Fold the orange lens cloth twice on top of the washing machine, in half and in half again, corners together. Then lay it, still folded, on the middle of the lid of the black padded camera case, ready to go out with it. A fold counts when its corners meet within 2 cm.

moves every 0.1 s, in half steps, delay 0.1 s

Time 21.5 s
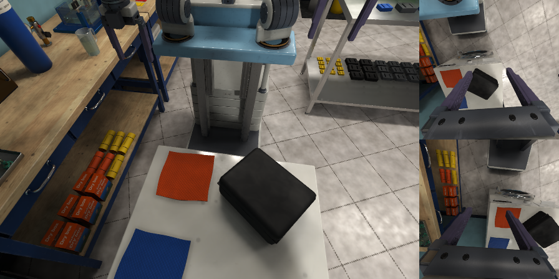C555 R445592387500600500598500483080e466502452 L573572373500600500599500483080e557502444

hold
R502504498500498500500 L496504498500502500500
R503510494500492500500 L488512497500508500500
R508524487500482500500 L471528491500518500500
R511538478500470500500 L450546486500528500500
R516554470500458500500 L429568480500540500500
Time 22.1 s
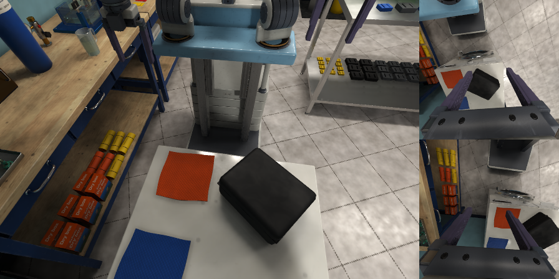C555 R446595386500600500599500489080e465503449 L570575372500600500597500477080e557502443

R521568461500448500493 L411584477500550500493
R525578455500442500500 L400596474500556500500
R524584453500438500493 L394600471500560502490
R524584453500436500500 L394602471498560502500
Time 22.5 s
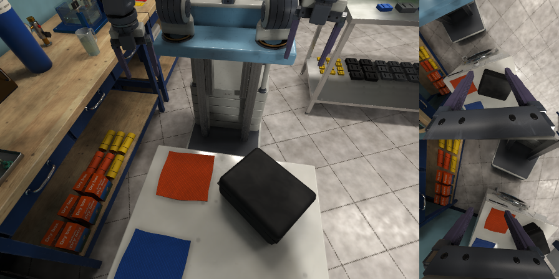C555 R449606379500600500598500518066e463504438 L555589368501600501587500451066e558502436

R526584452498436498493 L392602471498560502493
R527584454498436498500 L392602471498560502500
R525586457498438498493 L392604471500562502493
R523588457498438500500 L391604469500562502500
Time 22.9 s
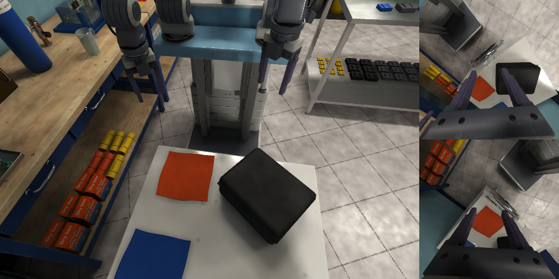C555 R454620371500600500585500553052e462509424 L537606363501600500565500424052e552505421

R523588459500436500493 L391604469498562502493
R521588461500436500500 L392606471498562502500
R520590463500436500493 L396608472498562502493
R518592468498436500500 L402614472498562500500
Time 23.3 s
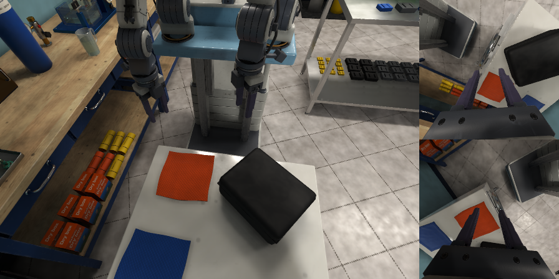C555 R457635364500600501560499580038e462517409 L520624358500600501534500406038e541512405

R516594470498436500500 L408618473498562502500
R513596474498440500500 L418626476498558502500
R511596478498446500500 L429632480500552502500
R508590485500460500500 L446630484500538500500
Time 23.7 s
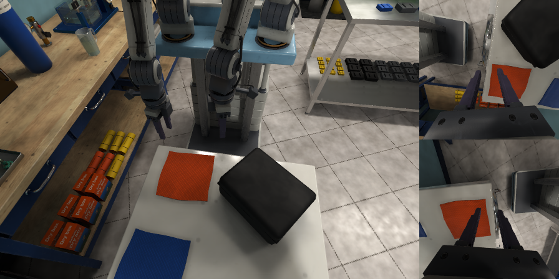C555 R460649360500600500531500595038e463524400 L506641354500600500503500400038e531521395

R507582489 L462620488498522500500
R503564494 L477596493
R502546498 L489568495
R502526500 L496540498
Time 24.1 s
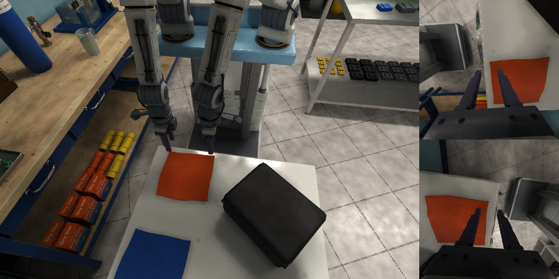C555 R461664357500600501514500599038e463536390 L498663352501600500486500401038e520538384

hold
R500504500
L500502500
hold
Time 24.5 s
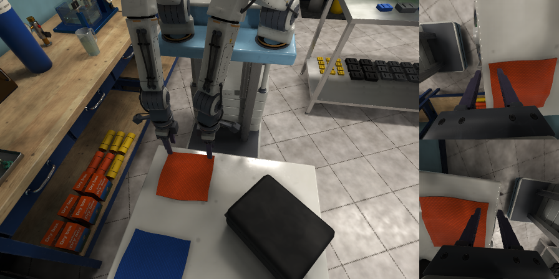C555 R461667357500600500514500599038e463537389 L498667352500600500486500401038e519540383

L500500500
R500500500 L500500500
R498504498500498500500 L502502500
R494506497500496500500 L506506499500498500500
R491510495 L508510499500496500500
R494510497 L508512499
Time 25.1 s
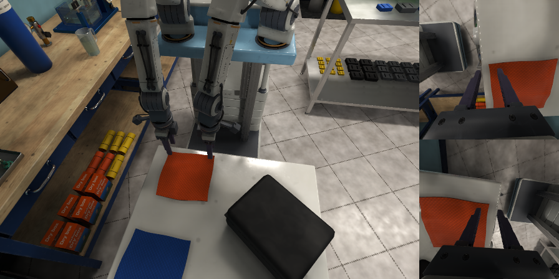C555 R460668357500600500513500599038e462538388 L499668352500600500487500401038e519540383

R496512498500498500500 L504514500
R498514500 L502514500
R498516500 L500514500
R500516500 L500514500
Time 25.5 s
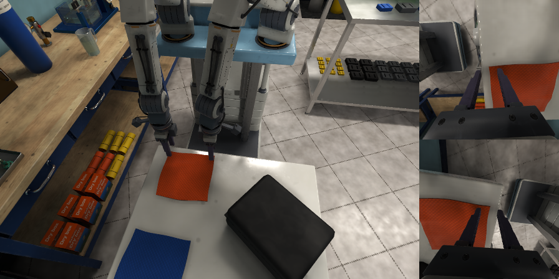C555 R460670357500600500512500599038e462540387 L499670352500600500488500401038e519542382

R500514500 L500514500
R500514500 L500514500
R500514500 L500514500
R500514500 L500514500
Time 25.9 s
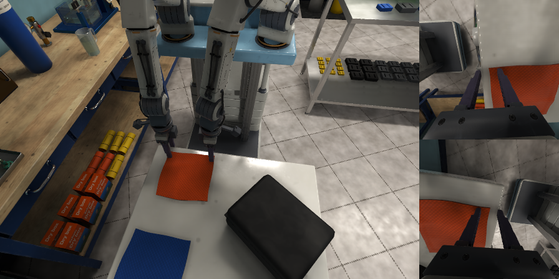C555 R460672357500600500512500599038e462542386 L499672352500600500488500401038e518544381

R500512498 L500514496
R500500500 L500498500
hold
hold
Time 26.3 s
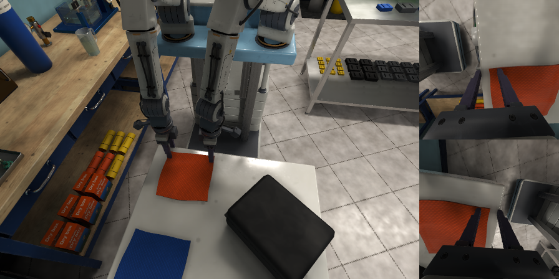C555 R460673357500600500512500599038e462542386 L499673352500600499488499401038e518544381

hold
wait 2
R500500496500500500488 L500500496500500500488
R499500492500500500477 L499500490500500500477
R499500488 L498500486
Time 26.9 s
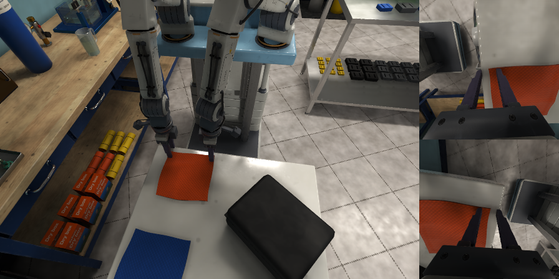C555 R460673356500600500512500599026e462542386 L499673352500600499488499401026e518544381

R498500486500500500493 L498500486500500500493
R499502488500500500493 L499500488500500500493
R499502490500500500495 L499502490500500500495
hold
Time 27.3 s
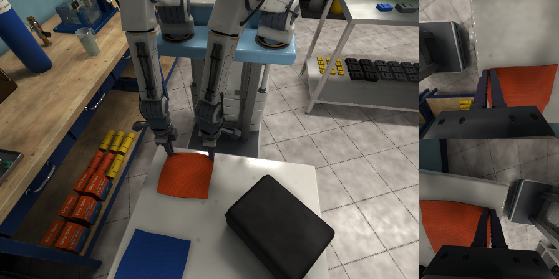C555 R459673354500600500512500599004e462543385 L499673349500600499488499401005e518545380

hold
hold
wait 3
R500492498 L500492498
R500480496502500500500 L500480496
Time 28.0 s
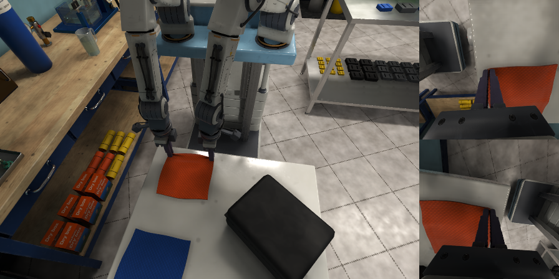C555 R459672354500600500512500599004e462543385 L499672349500600499488499401004e519545380

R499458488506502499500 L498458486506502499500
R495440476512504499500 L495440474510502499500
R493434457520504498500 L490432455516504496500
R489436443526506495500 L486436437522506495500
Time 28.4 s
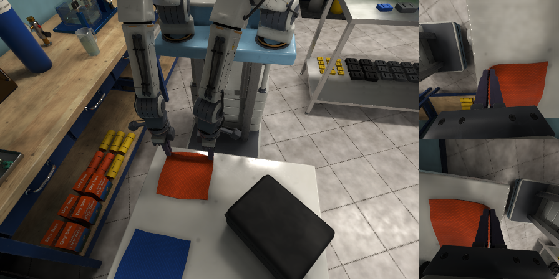C555 R459664350500600506513494599004e462540387 L498664345501600504487504401004e521542380

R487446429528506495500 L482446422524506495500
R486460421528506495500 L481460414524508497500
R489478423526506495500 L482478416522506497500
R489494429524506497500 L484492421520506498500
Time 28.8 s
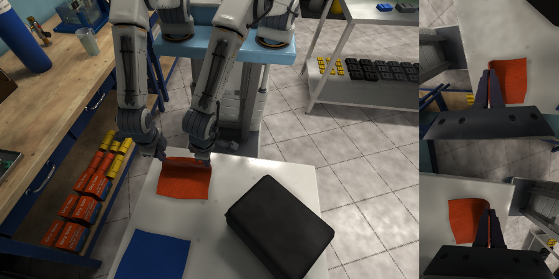C555 R456657337504598521516479596004e460549382 L495657331504598517483517403004e522552374

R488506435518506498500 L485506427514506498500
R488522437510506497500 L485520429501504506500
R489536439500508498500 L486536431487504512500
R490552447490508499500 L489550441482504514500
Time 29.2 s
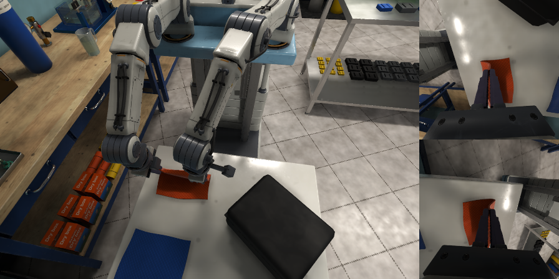C555 R454660327506596528519471594004e458569375 L492659320503598520480520404004e522570368

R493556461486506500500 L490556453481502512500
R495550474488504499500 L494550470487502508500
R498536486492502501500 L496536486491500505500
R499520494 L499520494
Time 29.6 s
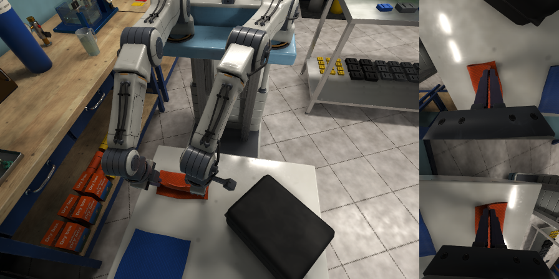C555 R453668321507597522522477595004e457577374 L491668313497599512478511403004e522575366

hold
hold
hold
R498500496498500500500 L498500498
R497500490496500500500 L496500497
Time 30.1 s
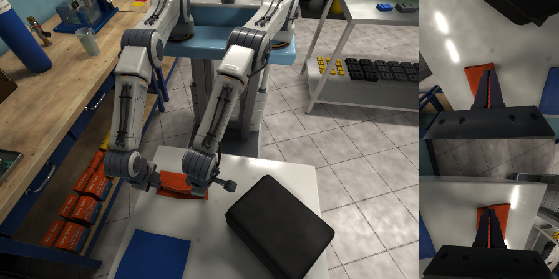C555 R453669321507598521522478595004e457577374 L491669313497599511478510403003e522575366

L496500497
R497500494498500500515 L498500496498500500516
hold
hold
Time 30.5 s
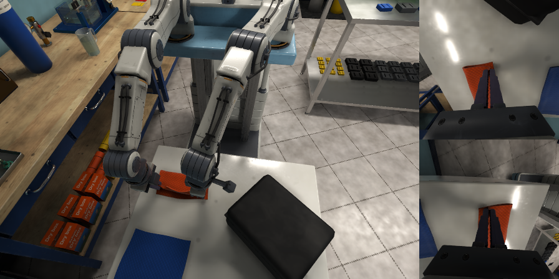C555 R453669320507598519522480595018e457577374 L491669313497599511479510403017e522576366

hold
R500498500 L500498500
R500490500 L500488500
R502478498500502500500 L500474500
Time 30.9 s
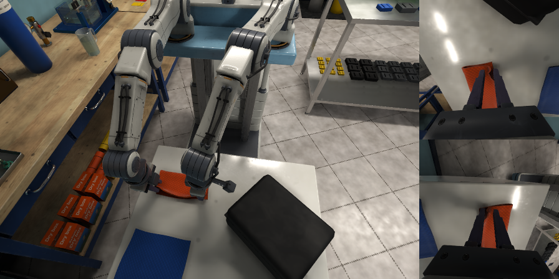C555 R453669320507598519522480595019e457577374 L491668312497599510478509403019e522575366

R504460498498512502500 L500450500500492500500
R511446495497526504506 L500430498502482500506
R525436493495544509500 L502410498502462500500
R541438493495560511505 L508402497504444500506
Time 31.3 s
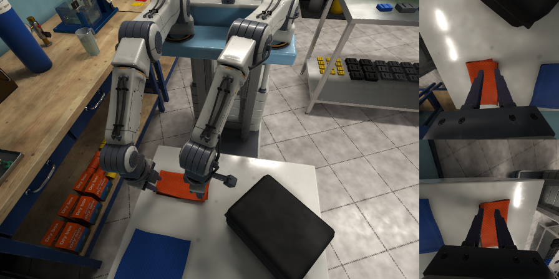C555 R454661319507598517534482592025e458569375 L491658312496599510488510401025e523568367

R560450495494570513500 L520398498504430500500
R574466495494574513506 L532398498506424499507
R584482496494576513500 L550406496506424499500
R586494498494576513504 L564416496504424500504
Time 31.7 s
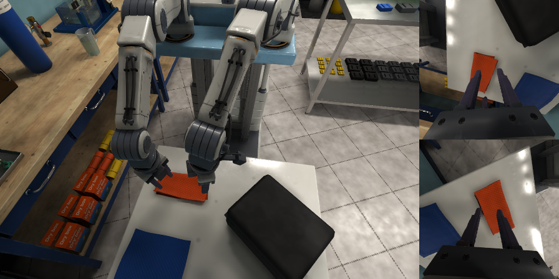C555 R466654318505599511570489571036e465559377 L495641312492599510529512405038e528555369

R586500498492576513500 L580434498504424500500
R587504500492576513500 L591448499504424500500
R586506498492576513500 L600464498506424499500
R585512500494576513500 L604476497506424499500
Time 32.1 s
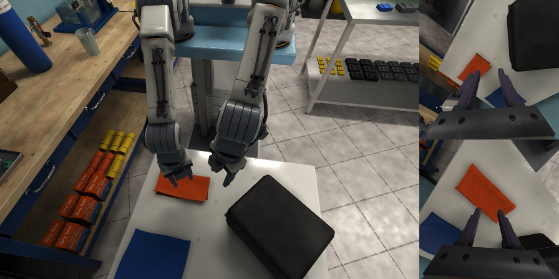C555 R480655318500600505594498535040e474556379 L510632311488599508567514427042e537543372

R580520498494576513500 L606488497504424500500
R574532499494572513500 L605494499504424500500
R560542499493558511500 L597498500504430500500
R542548501495540507500 L587500500504440500500
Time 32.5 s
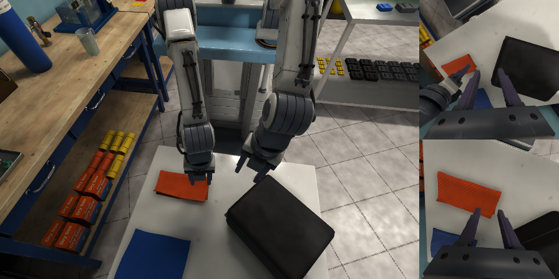C555 R492658317495600502600505498040e481559379 L525630311485599505589515458042e545538373

R524542501496522502500 L564500498502456500500
R510532501 L544500499502470500500
R504518500500504500500 L524500499
L510500501
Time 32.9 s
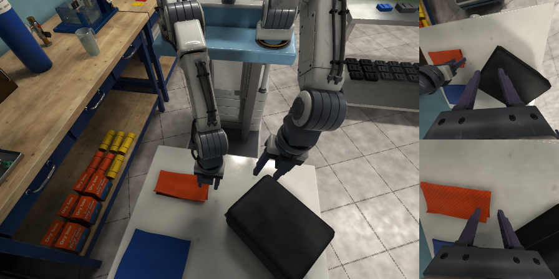C555 R496665317493600501599507484040e486565378 L536630310484599502597516483042e552535375

hold
hold
hold
R494516497500502500500 L500500500500498500500
R489530493
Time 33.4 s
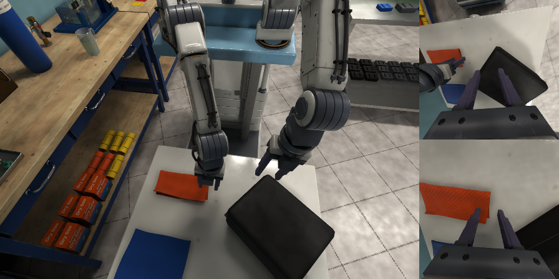C555 R496666317493600502598507484040e486566378 L536630310484599502597516484042e552535375

R489540493
R494536497500502500500
R494524501
R490514501498502500489
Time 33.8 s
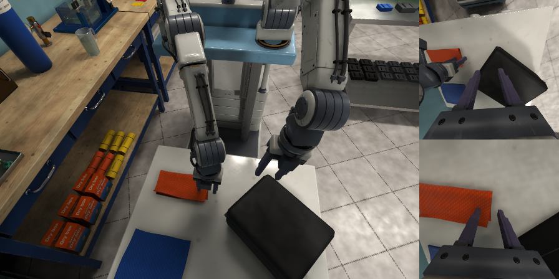C555 R494672316493600502598507483040e485571377 L536630310484599502598516484042e552535375

R486506502
R486504504500500500489
R484502504
R486502504500500500491
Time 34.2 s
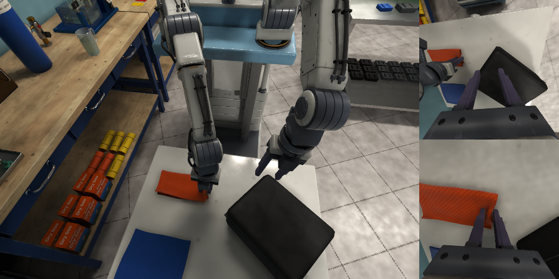C555 R492672317493600501598507482018e484570376 L536630310484599502598516484042e552535375

R486502504500500500491
R488504503500500500495
R492504503500500500495
hold
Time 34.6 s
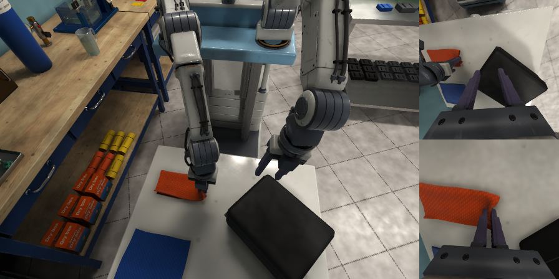C555 R490672317493600501598507482007e483569376 L536630310484599502598516484042e552535375

hold
hold
R496492502
R494476503502500498500
R482454504499500490500
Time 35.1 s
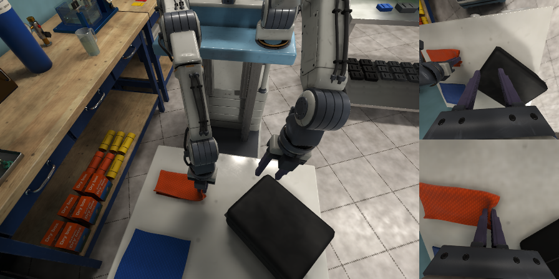C555 R490672317493600501598507482007e483567377 L536630310484599502598516484042e552535375

R470434506498500480500
R451428508494500470500
R437432512494500465500
R423444513493500463500
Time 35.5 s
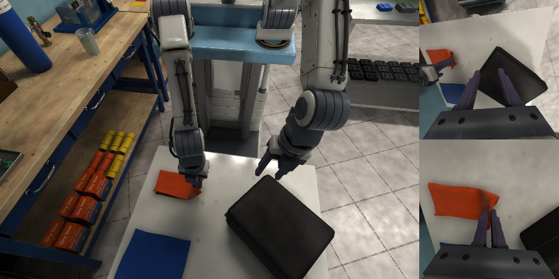C555 R484662318505600499598495482007e473555379 L536630310484599502598516484042e552535375

R415456514493500463500
R413474515493500463500
R415488514493500463500
R431500512494500468500
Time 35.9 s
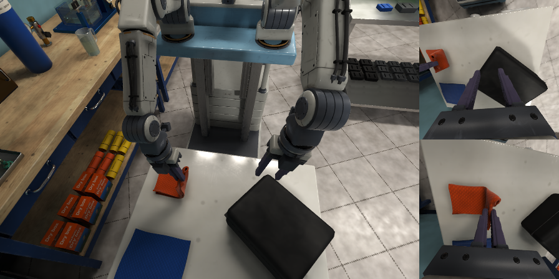C555 R471655321526596495595474483007e458549382 L536630310484599502598516484042e552535375

R449506508495500476500
R472506505
hold
hold
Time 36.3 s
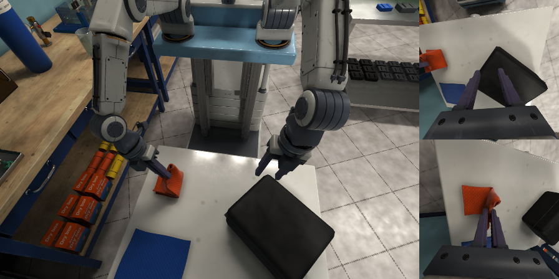C555 R463656322538592493591461484007e451551382 L536630310484599502598516484042e552535375

hold
hold
R492504501500500498500
R484508502499500494500
R470518506498500486500
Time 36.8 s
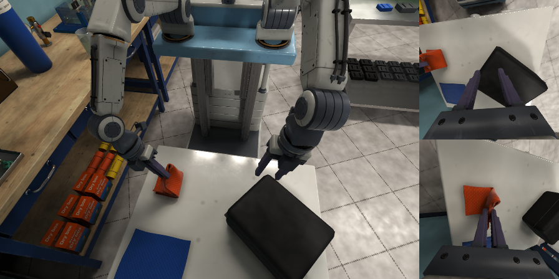C555 R462656322539592493590461484007e450552382 L536630310484599502598516484042e552535375

R463528507498500480500
R463540509497500478500
R466546506496500480500
R478544505496500486500
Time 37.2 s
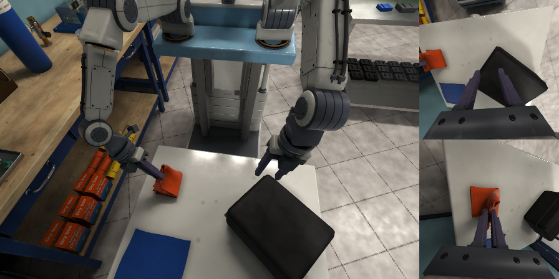C555 R457660323547588492587453484006e444557382 L536630310484599502598516484042e552535375

R488534501
R496520500
R498510500
hold
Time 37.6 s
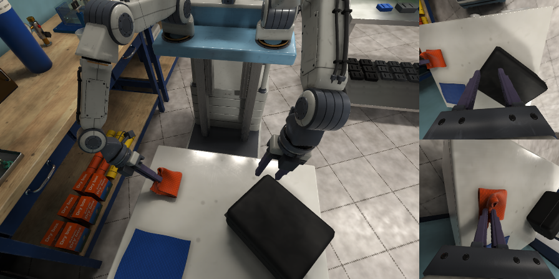C555 R454666324552585491584447485006e440563381 L536630310484599502598516484042e552535375

hold
hold
R500500500500500500516
hold
hold
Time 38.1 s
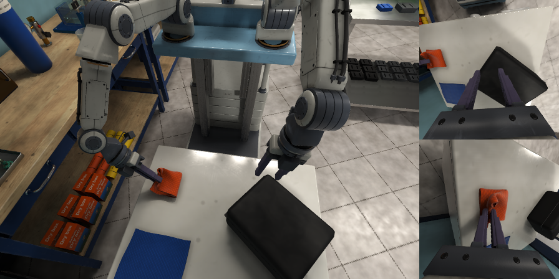C555 R454667324552585491584447485021e440563381 L536630310484599502598516484042e552535375

hold
R500496500 L494500501
R498492500 L482500504
R496482500 L457500507500502502500
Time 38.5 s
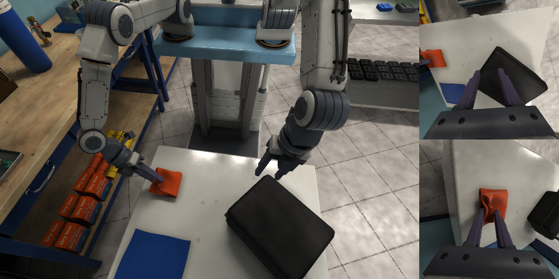C555 R454666324552585491584447485022e440563381 L535630311484599502598516484042e552535375

R492470501 L427502513
R490460503 L399504518500502504500
R488452503 L380506521500500504500
R488448503 L370506524501500506500
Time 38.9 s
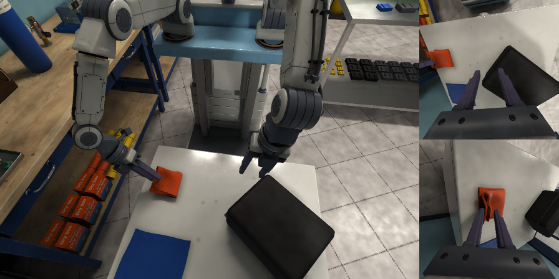C555 R452660324552585491584447485022e439559382 L521631313483598502597517484042e545535376

R486446502 L366506524501500506500
R484446502 L364510525501502508500
R484446504 L366520522
R484446504 L372538522501502506500
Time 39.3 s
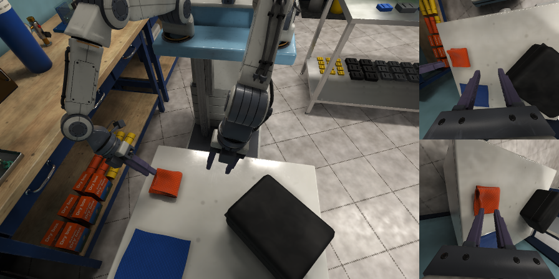C555 R450651324552585490584447485022e439553385 L498633317480598503596521483042e534538377

R484446504 L378554521501500506500
R482446502 L390574519501500508500
R482446502 L403592518501500508500
R482448502 L423604513501502506500
